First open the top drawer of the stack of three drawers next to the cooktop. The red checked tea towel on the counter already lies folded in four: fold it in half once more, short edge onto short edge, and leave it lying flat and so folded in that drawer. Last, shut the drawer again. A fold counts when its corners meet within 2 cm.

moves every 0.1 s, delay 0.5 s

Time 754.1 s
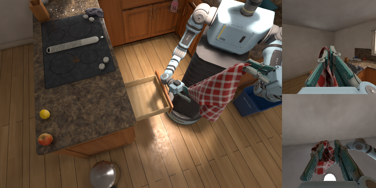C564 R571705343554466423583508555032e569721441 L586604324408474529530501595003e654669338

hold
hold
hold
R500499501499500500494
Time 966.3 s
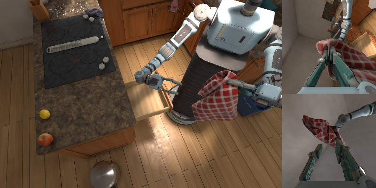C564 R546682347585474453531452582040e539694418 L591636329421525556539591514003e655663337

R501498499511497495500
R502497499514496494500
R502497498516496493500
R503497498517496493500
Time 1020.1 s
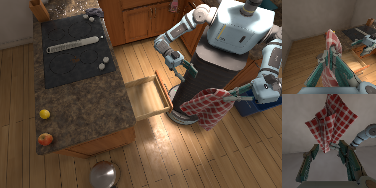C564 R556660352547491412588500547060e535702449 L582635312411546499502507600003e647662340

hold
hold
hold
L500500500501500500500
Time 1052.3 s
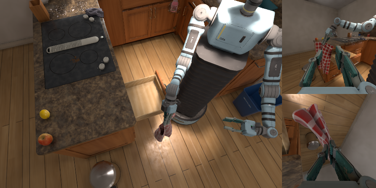C564 R537737317491584446548456424003e567700402 L626723309403500523523500597039e688703353

hold
hold
hold
hold
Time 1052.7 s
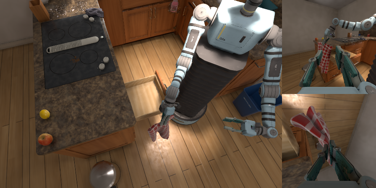C564 R533739317485586452528457414003e566697399 L626723309403500523523500597039e688703353

hold
hold
hold
hold
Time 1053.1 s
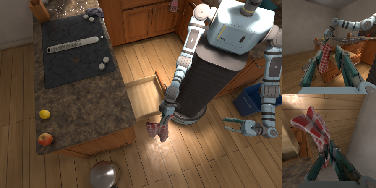C564 R533739317485587452528457414003e566697399 L626723309403500523523500597039e688703353

hold
hold
hold
hold
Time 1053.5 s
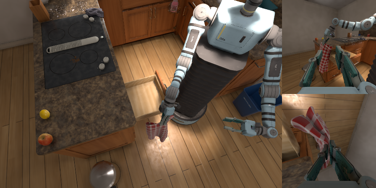C564 R533739317485587452528457414003e566697399 L626723309403500523523500597039e688703353

hold
hold
hold
hold
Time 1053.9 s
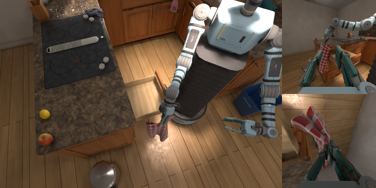C564 R533739317485587452528457414003e566697399 L626723309403500523523500597039e688703353

hold
hold
hold
hold
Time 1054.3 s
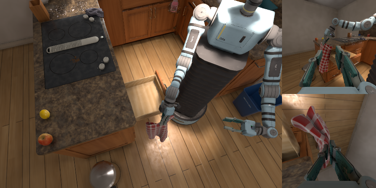C564 R533739317485587452528457414003e566697399 L626723309403500523523500597039e688703353

hold
hold
hold
hold
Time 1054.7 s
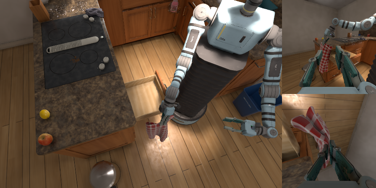C564 R533739317485587452528457414003e566697399 L626723309403500523523500597039e688703353

hold
hold
hold
hold
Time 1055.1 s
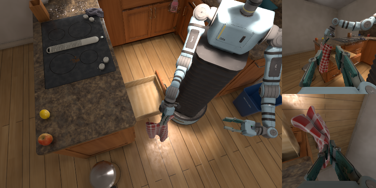C564 R533739317485587452528457414003e566697399 L626723309403500523523500597039e688703353

hold
R500504501e501505500 L500504501e500505501
R500512501e501513500 L500512501e500513501
R500520500e501520500 L500521500e499519499
R500525500e501523500 L500526499e498521498
R499524500e501523500 L500524499e498521498
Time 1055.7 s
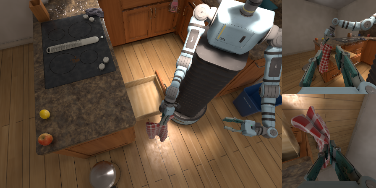C564 R533739317485587452528457414003e566697399 L626723309403500523523500597039e688703353

R499521500e500522500 L500521499e500521500
R500519500e501521499 L500520500e501522501
R501515500e501521499 L500515500e503524503
R501508501e501514499 L501508501e504517503
